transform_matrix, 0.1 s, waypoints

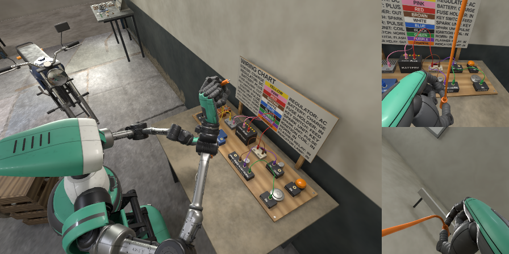R 608 -106 626, 87 16 47, -49 42 77, 1, tips 19 34 107, 19 57 108, 7 45 63, -10 43 56, -22 42 51. L 575 -86 204, 12 -67 -73, -98 -17 0, 0, tips 17 -35 106, 19 -56 108, 6 -44 66, -10 -40 58, -21 -40 53. Base. Camera 299 -555 984, 25 65 -72, 89 -44 -8
right matrix: 0.072 -0.490 0.869 0.608 0.894 0.417 0.162 -0.106 -0.442 0.765 0.468 0.626; gripper: 0.001; thumb: 0.019 0.034 0.107; index: 0.019 0.057 0.108; middle: 0.007 0.045 0.063; ring: -0.010 0.043 0.056; little: -0.022 0.042 0.051
left matrix: 0.124 -0.985 0.121 0.575 -0.722 -0.173 -0.670 -0.086 0.680 -0.004 -0.733 0.204; gripper: 0.000; thumb: 0.017 -0.035 0.106; index: 0.019 -0.056 0.108; middle: 0.006 -0.044 0.066; ring: -0.010 -0.040 0.058; little: -0.021 -0.040 0.053
base: 0.000 0.000 0.000

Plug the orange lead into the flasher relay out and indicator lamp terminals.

right matrix: 0.072 -0.491 0.868 0.608 0.898 0.410 0.158 -0.106 -0.434 0.768 0.470 0.626; gripper: 0.000; thumb: 0.020 0.052 0.097; index: 0.023 0.039 0.094; ring: -0.010 0.044 0.055; little: -0.021 0.042 0.051
left matrix: 0.124 -0.985 0.122 0.575 -0.714 -0.174 -0.679 -0.087 0.689 -0.002 -0.724 0.203; gripper: 0.001; thumb: 0.017 -0.034 0.106; index: 0.018 -0.057 0.108; middle: 0.006 -0.044 0.067; ring: -0.010 -0.040 0.059
base: -0.001 -0.001 0.000
